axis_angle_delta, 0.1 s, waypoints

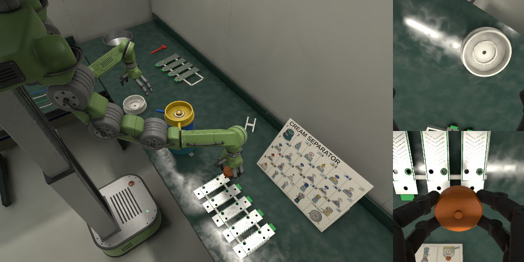R 514 -480 908, 0 0 -100, 0 100 0, 43, tips 18 -29 146, 18 29 146, -18 29 146, -18 -29 146. L 391 210 982, 0 0 -100, -42 91 0, 126, tips 18 89 137, 18 -89 137, -18 -89 137, -18 89 137. Base. Camera 70 -902 1919, 35 54 -77, 83 -56 -2

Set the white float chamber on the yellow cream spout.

right position: 0.1 0.0 -0.1; rotation: 0.53 -0.38 -0.76 0.4; gripper: 2.9; thumb: 0.0 1.1 -0.3; index: 0.2 -1.8 -0.5; middle: 0.2 -1.8 -0.5; ring: 0.2 1.8 -0.5
left position: -0.2 1.1 -1.2; rotation: 0.16 0.05 -0.99 0.4; thumb: 0.0 0.0 0.0; index: 0.0 0.0 0.0; middle: 0.0 0.0 0.0; ring: 0.0 0.0 0.0
base: 0.0 0.0 0.0
